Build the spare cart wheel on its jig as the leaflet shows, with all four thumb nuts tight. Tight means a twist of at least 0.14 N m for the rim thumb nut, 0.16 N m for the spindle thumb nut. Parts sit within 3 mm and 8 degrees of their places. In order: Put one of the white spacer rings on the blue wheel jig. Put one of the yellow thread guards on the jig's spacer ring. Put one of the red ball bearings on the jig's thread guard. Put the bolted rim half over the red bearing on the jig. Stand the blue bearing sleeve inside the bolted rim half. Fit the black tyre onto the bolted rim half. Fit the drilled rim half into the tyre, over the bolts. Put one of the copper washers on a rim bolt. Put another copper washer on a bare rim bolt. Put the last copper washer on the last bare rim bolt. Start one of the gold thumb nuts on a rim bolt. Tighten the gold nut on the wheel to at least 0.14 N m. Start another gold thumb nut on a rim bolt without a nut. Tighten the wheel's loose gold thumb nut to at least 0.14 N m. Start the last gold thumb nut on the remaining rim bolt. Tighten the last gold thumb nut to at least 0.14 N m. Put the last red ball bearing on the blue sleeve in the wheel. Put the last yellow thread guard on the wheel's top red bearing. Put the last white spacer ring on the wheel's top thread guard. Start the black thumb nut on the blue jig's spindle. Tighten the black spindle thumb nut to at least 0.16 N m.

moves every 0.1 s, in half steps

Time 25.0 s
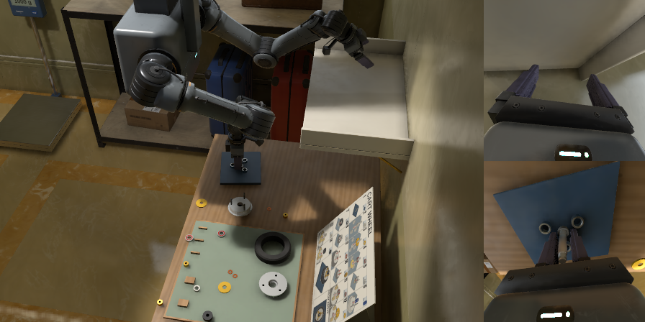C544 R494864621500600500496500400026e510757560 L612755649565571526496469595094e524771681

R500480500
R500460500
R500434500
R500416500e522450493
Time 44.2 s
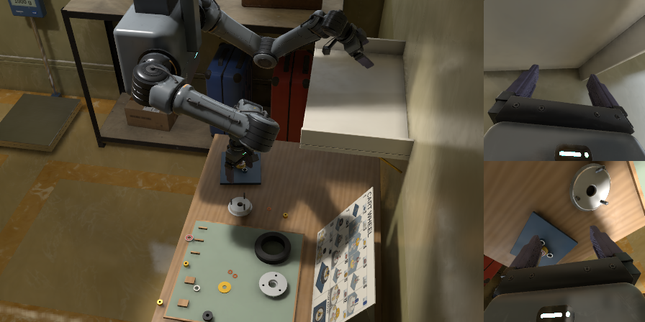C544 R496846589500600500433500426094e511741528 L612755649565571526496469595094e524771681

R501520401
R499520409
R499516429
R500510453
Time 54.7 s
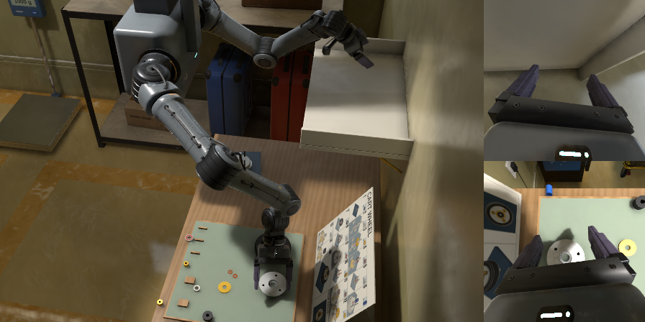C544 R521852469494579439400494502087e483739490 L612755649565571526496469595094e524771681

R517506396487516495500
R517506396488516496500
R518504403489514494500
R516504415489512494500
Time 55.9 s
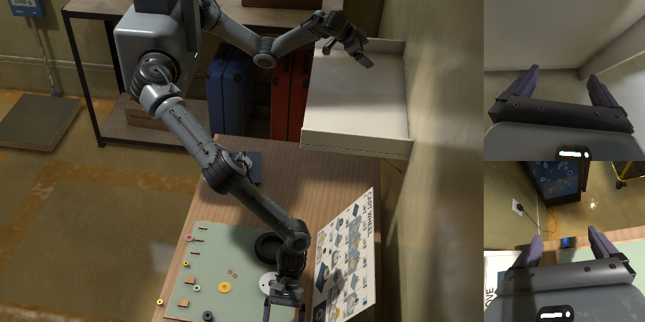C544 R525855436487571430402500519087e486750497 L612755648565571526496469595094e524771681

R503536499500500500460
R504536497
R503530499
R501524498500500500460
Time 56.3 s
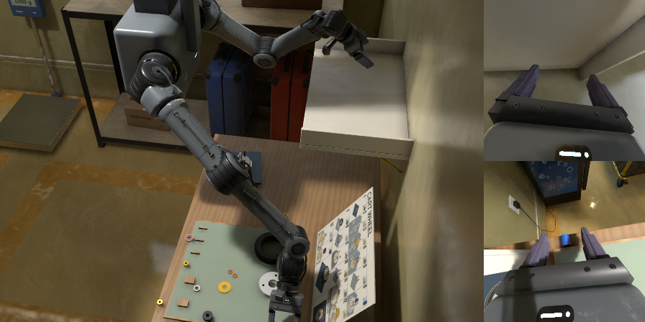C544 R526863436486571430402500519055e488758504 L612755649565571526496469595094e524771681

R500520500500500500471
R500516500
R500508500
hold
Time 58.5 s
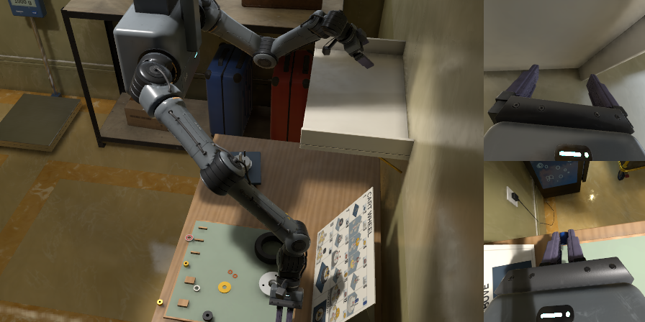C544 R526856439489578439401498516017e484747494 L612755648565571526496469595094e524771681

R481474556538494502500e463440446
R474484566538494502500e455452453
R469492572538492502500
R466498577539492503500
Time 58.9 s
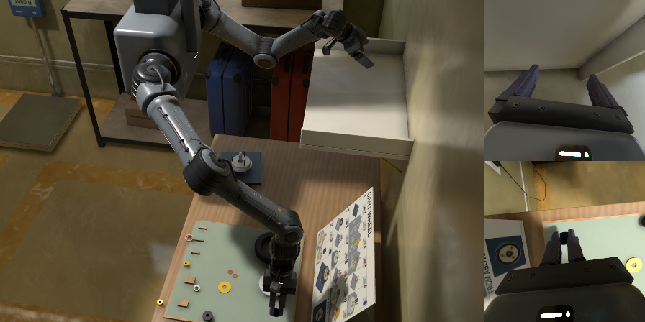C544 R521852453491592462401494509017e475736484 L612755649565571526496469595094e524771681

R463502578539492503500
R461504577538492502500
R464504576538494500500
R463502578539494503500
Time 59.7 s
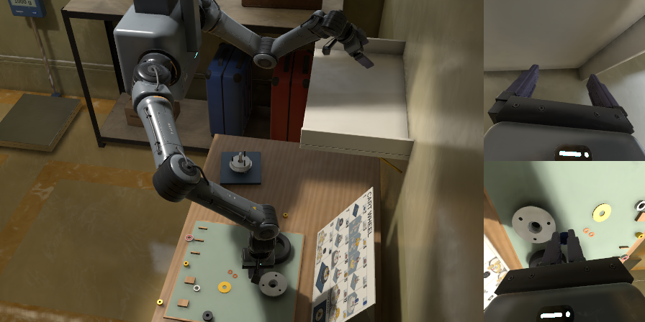C544 R506852487491598517401492493017e457733476 L612755649565571526496469595094e524771681

R462498575538492502500
R464498576538492502500
R460498579538494502500
R457498584538494502500
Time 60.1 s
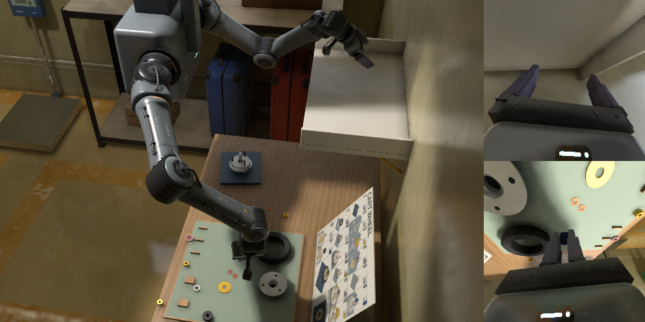C544 R499852502489591539401494486017e454734475 L612755649565571526496469595094e524771681

R458502582538492502500
R463506573538492502500
R469514558531494501500
R478522541522496501500
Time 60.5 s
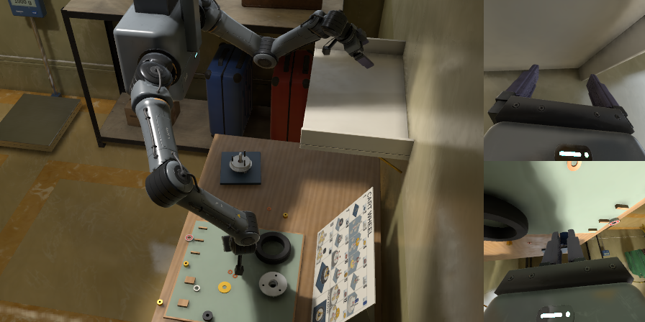C544 R490853521485575564402498479017e453739476 L612755649565571526496469595094e524771681

R488528523515498501500
R497532510507498499500
R499524502
R498510499
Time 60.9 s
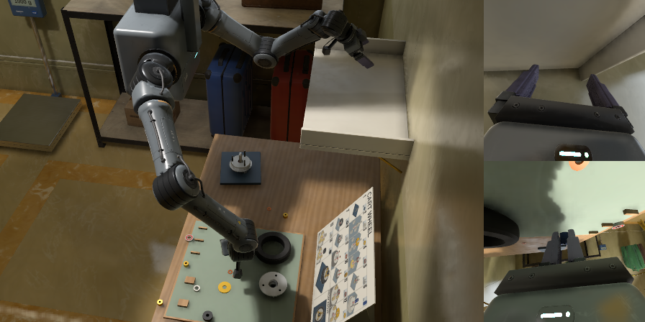C544 R488859524484570569403500477017e457744479 L612755649565571526496469595094e524771681

hold
hold
hold
R502512501
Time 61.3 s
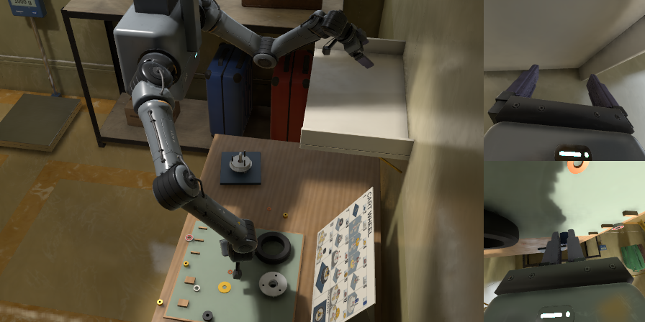C544 R488859524484571569403500477017e456744479 L612755649565571526496469595094e524771681

R500522500
R499522502
R500516500
R501510498
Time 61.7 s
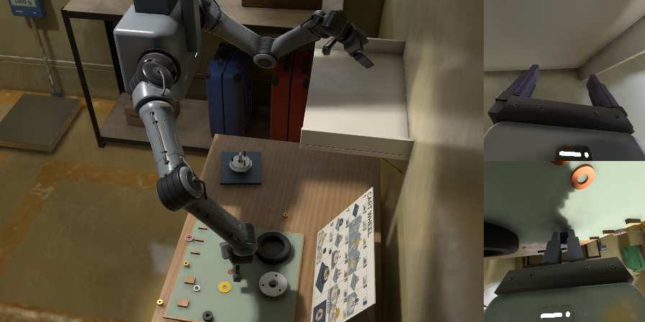C544 R488864524484571569403500477017e458747480 L612755649565571526496469595094e524771681

hold
R500500500
hold
R500500500500500500517
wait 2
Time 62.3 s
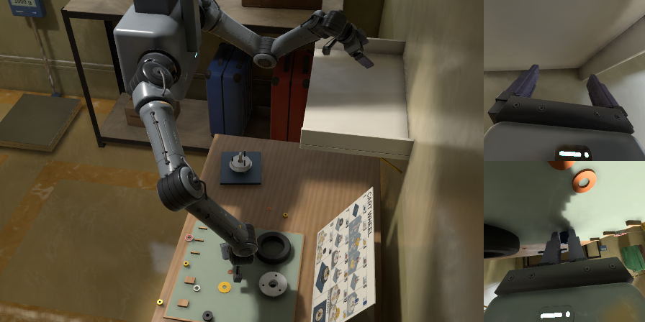C544 R488864524484571569403500477026e459747480 L612755649565571526496469595094e524771681

hold
hold
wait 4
R499500502494500499500
R499502502486500497500e493482492
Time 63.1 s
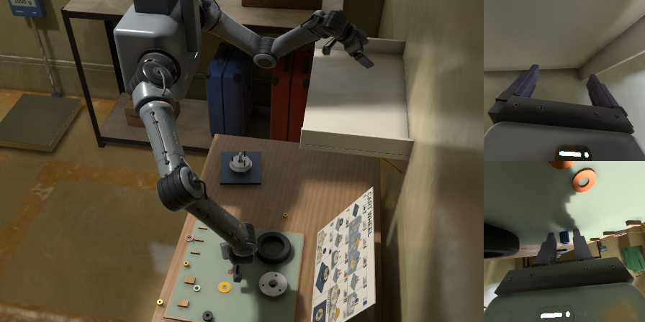C544 R488864524484572567403500477034e458747480 L612755649565571526496469595094e524771681

R499502502476500494500
R499500502468500492500
R499500502466500491500
R501500503464500490500
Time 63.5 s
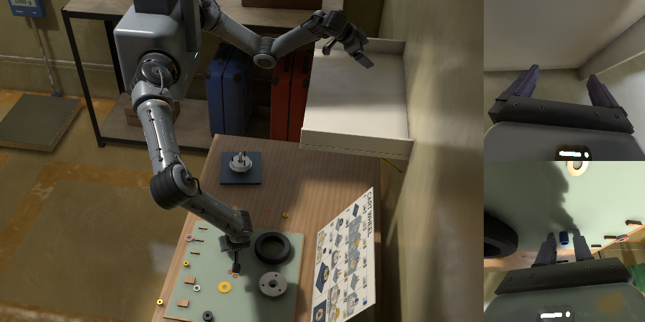C544 R488864524487584553403500477034e454742477 L612755649565571526496469595094e524771681

R501498503464500490500
R499498502464500492500
R499498502464500492500
R501498503464500490500
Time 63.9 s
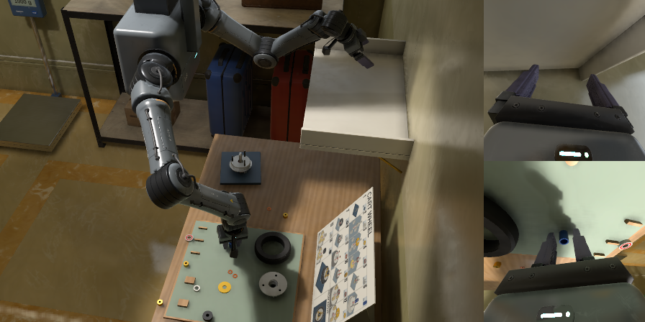C544 R488864525494597524403500477034e453740477 L612755649565571526496469595094e524771681

R499498502466500491500
R499498502472500494500
R500498500478500495500
R500498500486500497500
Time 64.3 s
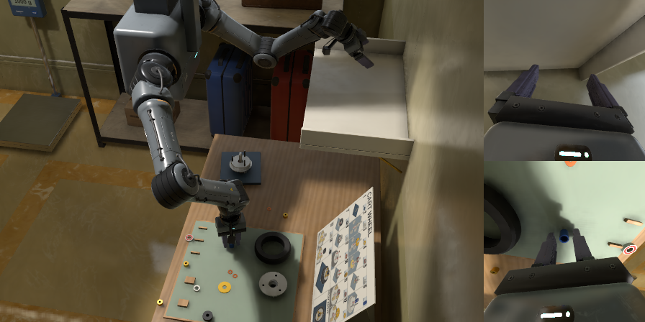C544 R488863525499600504403500477034e456742478 L612755649565571526496469595094e524771681

hold
R500500500498500499500
hold
hold
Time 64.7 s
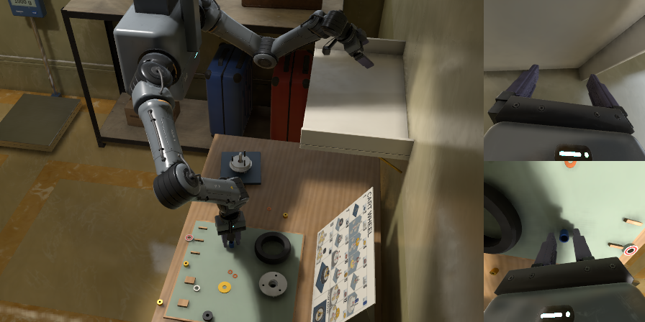C544 R488863525500600500403500478034e457742478 L612755649565571526496469595094e524771681

R499500497500500500475
hold
hold
R500498500
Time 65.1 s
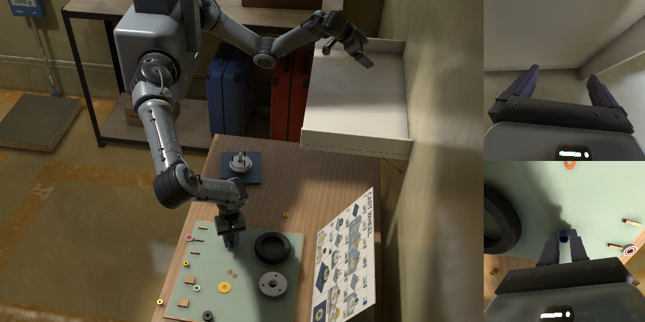C544 R488863525500600500403500478018e457742478 L612755649565571526496469595094e524771681

R500484500500498500500
R501464503500494500500
R502444522500484500500e505476496
R505434546500474500500e521480502
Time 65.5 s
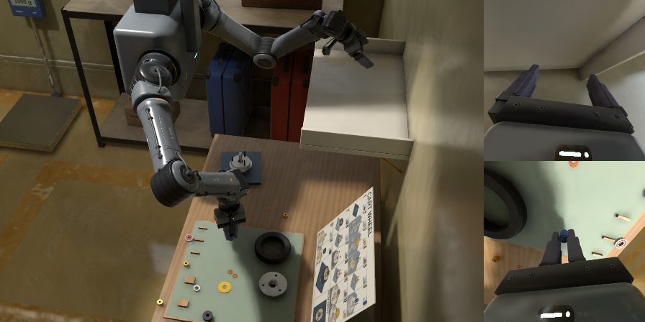C544 R488854528500600500405500469017e456739477 L612755648565571526496469595094e524771681

R505442571500472500500e544492512
R503458588501474503500
R503470597499476502500
R505478600500480500500
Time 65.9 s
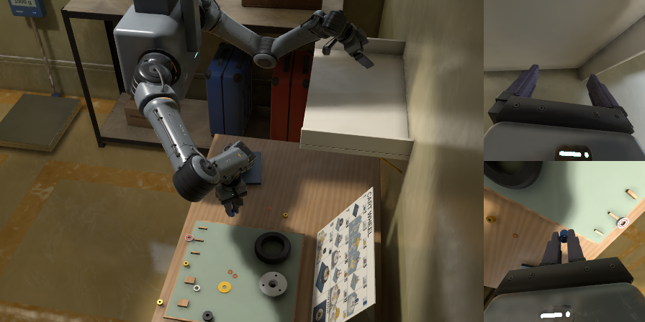C544 R489845547500600500413500451017e469740482 L612755649565571526496469595094e524771681

R505486600500484500500
R504490599500484500500
R504492602500482500500e590526587
R503494604502480501500e587518596
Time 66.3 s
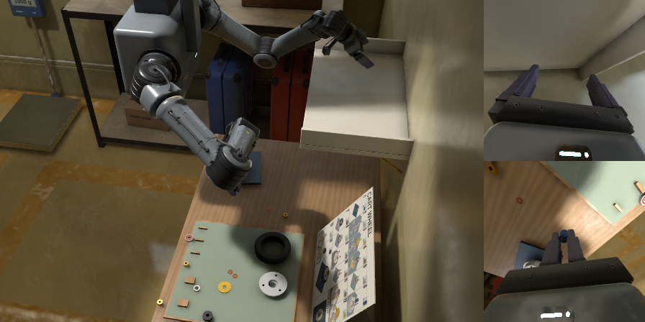C544 R490842570500600500420500440017e489747498 L612755649565571526496469595094e524771681

R503494604502480501500e589498609
R505492600500480500500e579494615
R505492600500480500500e570484619
R503494601500480500500e558484621
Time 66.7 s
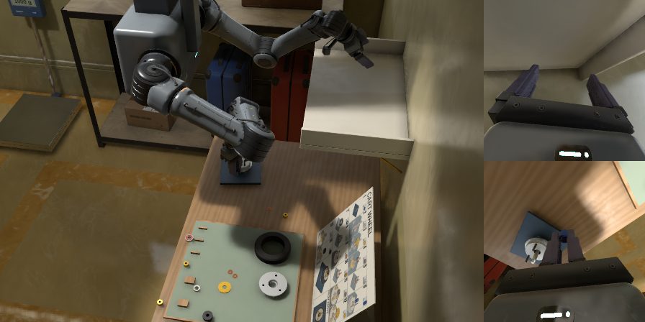C544 R492841590500600500429500430017e508745523 L612755649565571526496469595094e524771681

R505494600500480500500e548476623
R504492599500480500500e533482613
R505492593500482500500e516496597
R503494583502484501500e507500581
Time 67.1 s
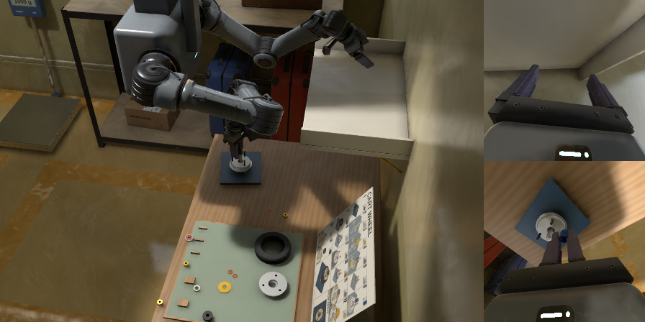C544 R493840614500600500441500419017e516742548 L612755649565571526496469595094e524771681

R502496560502488501500
R502498535500492500500
R499500515
R500500504
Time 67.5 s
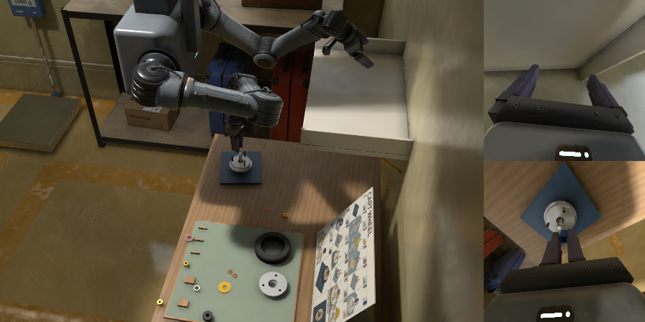C544 R493839621500600500446500416017e516742557 L612755649565571526496469595094e524771681

hold
hold
R510508503
R520516506
R515520506
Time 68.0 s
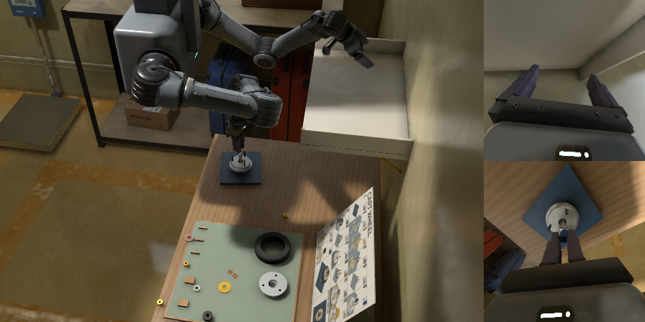C544 R496841621500600500445500416017e516743557 L612755649565571526496469595094e524771681

R505522503
R502522501
R500524500
R501530498
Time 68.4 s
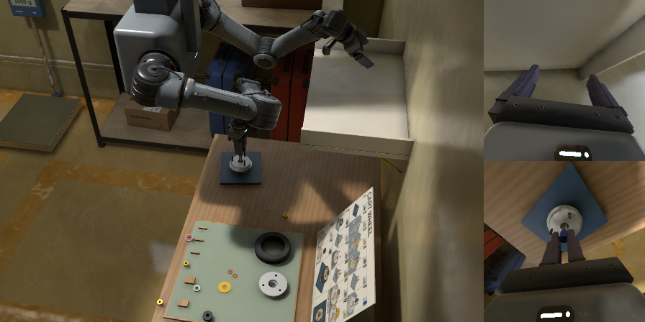C544 R497845622500600500446500416017e515746557 L612755649565571526496469595094e524771681

R500534500
R500534500
R500532500
R500528500
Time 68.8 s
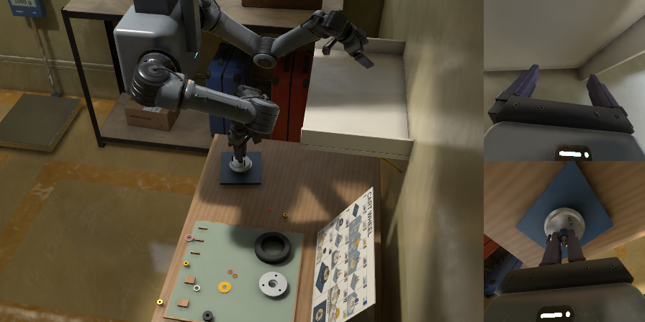C544 R496853621500600500446500416017e513750558 L612755649565571526496469595094e524771681

R500520500
R500510500
hold
hold
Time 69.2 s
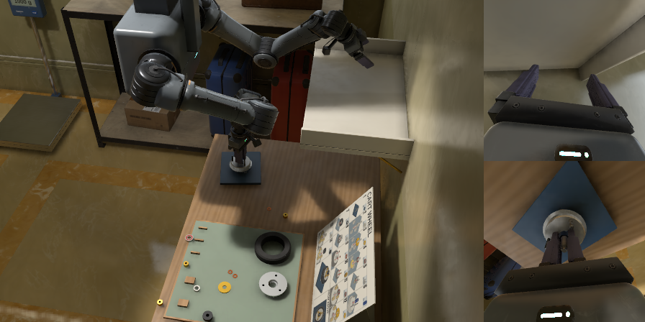C544 R496856621500600500446500416017e513752558 L612755649565571526496469595094e524771681

hold
R500500500500500500514
R500500500500500500513
hold
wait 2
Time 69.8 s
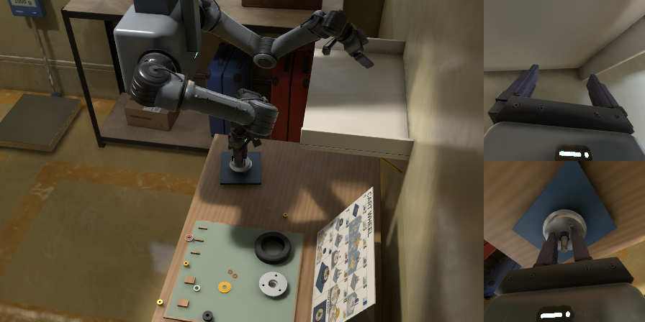C544 R496856621500600500446500416030e513752558 L612755649565571526496469595094e524771681

hold
R500490500
R500472500
R501454498
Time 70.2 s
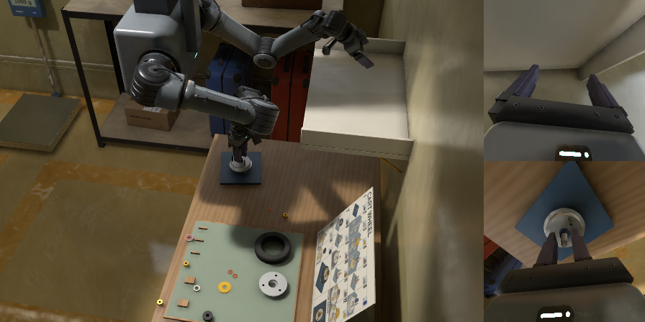C544 R496852621500600500446500416030e513750558 L612755649565571526496469595094e524771681

R501440498
R502446479500502500500
R507466449e509468448
R511486420500504500500e503474422
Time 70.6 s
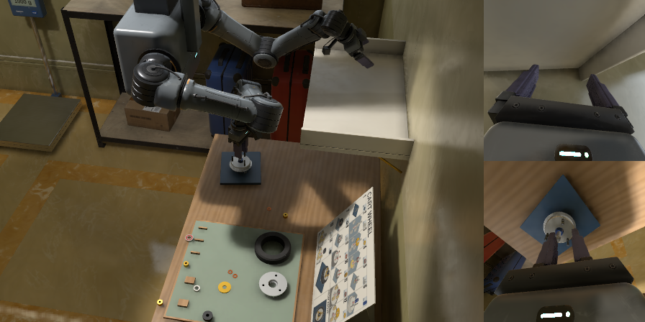C544 R497842614500600500444500417030e516744551 L612755649565571526496469595094e524771681

R514500406500504500500e494482409
R519506401500504500500e487484402
R523506401500504500500e480480401
R526506400499506502500
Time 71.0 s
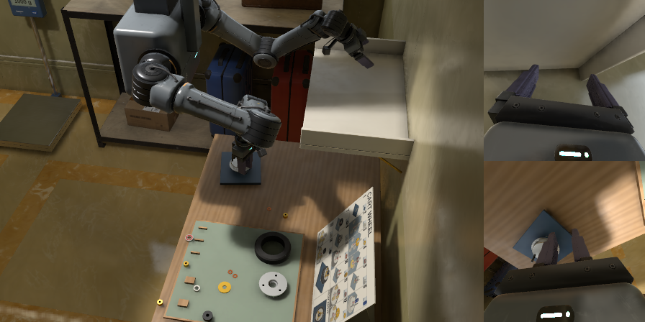C544 R501843592500600500442500419030e513739530 L612755649565571526496469595094e524771681

R530508402499506502500
R533508404500504500500
R536506403500504500500
R539506405500504500500
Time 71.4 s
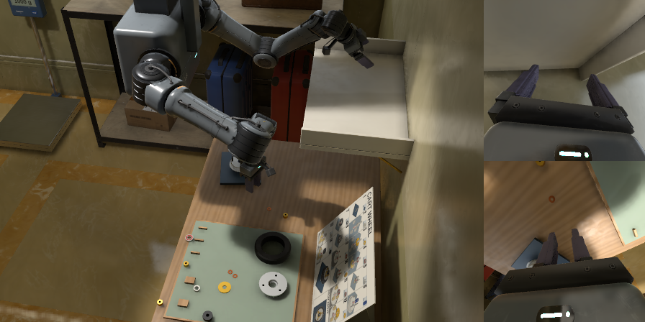C544 R508845573500600500439500421030e504735510 L612755649565571526496469595094e524771681

R543506407500504500500e462474439
R546506409500504500500
R551506409500504500500
R550506411500504500500
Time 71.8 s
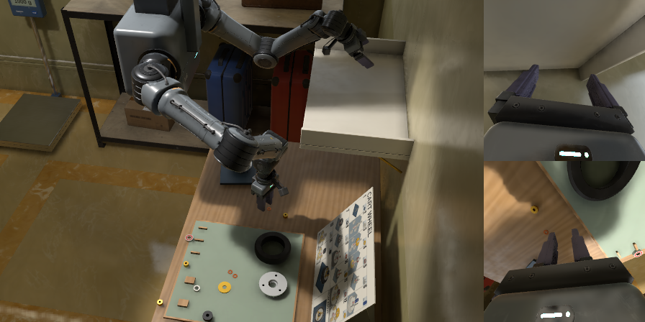C544 R519846550499600500436500423030e495730498 L612755649565571526496469595094e524771681

R552506415500506500500e464504465
R553506417
R548506423498504499500
R541504440
